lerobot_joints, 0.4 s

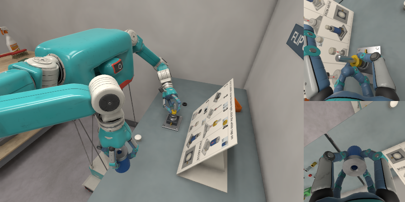R joints 76 84 -66 117 -80 88 -151, 399 -345 1081, 1 0 -100, 93 37 1, 44, tips 0 -28 123, 28 0 123, 0 30 123, -29 0 123. L joints 26 41 -45 126 -149 54 -67, 425 83 944, 54 -60 -59, -74 -68 1, 23, tips 0 19 123, 98 0 106, 0 -17 124, 17 0 79. Torso joints 505. Base. Camera 611 -556 1481, -36 73 -58, 90 44 0
{"right_j1.pos": 75.9, "right_j2.pos": 83.8, "right_j3.pos": -65.7, "right_j4.pos": 117.0, "right_j5.pos": -79.8, "right_j6.pos": 88.4, "right_j7.pos": -151.1, "right_grip.pos": 35, "right_thumb_x.pos": 0.0, "right_thumb_y.pos": -27.9, "right_thumb_z.pos": 122.6, "right_index_x.pos": 28.4, "right_index_y.pos": 0.0, "right_index_z.pos": 123.1, "right_middle_x.pos": 0.0, "right_middle_y.pos": 29.7, "right_middle_z.pos": 122.5, "right_ring_x.pos": -29.1, "right_ring_y.pos": 0.0, "right_ring_z.pos": 122.9, "left_j1.pos": 25.9, "left_j2.pos": 41.4, "left_j3.pos": -45.0, "left_j4.pos": 125.7, "left_j5.pos": -148.8, "left_j6.pos": 54.4, "left_j7.pos": -67.4, "left_grip.pos": 18, "left_thumb_x.pos": 0.0, "left_thumb_y.pos": 19.2, "left_thumb_z.pos": 122.7, "left_index_x.pos": 98.4, "left_index_y.pos": 0.0, "left_index_z.pos": 106.1, "left_middle_x.pos": 0.0, "left_middle_y.pos": -17.1, "left_middle_z.pos": 124.1, "left_ring_x.pos": 17.2, "left_ring_y.pos": 0.0, "left_ring_z.pos": 79.1, "t1.pos": 505.1, "forward.pos": 0.0, "left.pos": 0.0, "turn_left.pos": 0.0}

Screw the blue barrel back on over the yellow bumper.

{"right_j1.pos": 76.0, "right_j2.pos": 83.8, "right_j3.pos": -65.7, "right_j4.pos": 117.0, "right_j5.pos": -79.7, "right_j6.pos": 88.5, "right_j7.pos": -151.0, "right_grip.pos": 23, "right_thumb_x.pos": 0.0, "right_thumb_y.pos": -15.9, "right_thumb_z.pos": 118.4, "right_index_x.pos": 10.4, "right_index_y.pos": -3.0, "right_index_z.pos": 116.1, "right_middle_x.pos": -1.0, "right_middle_y.pos": 13.5, "right_middle_z.pos": 116.4, "right_ring_x.pos": -11.0, "right_ring_y.pos": -3.0, "right_ring_z.pos": 115.9, "left_j1.pos": 24.7, "left_j2.pos": 41.1, "left_j3.pos": -45.8, "left_j4.pos": 124.2, "left_j5.pos": -149.8, "left_j6.pos": 52.4, "left_j7.pos": -68.2, "left_grip.pos": 6, "left_thumb_x.pos": 0.0, "left_thumb_y.pos": 12.3, "left_thumb_z.pos": 119.7, "left_index_x.pos": 98.3, "left_index_y.pos": 0.0, "left_index_z.pos": 105.8, "left_middle_x.pos": 0.0, "left_middle_y.pos": -7.3, "left_middle_z.pos": 119.9, "left_ring_x.pos": 17.1, "left_ring_y.pos": 0.0, "left_ring_z.pos": 79.7, "t1.pos": 505.1, "forward.pos": 0.2, "left.pos": 0.0, "turn_left.pos": 0.0}
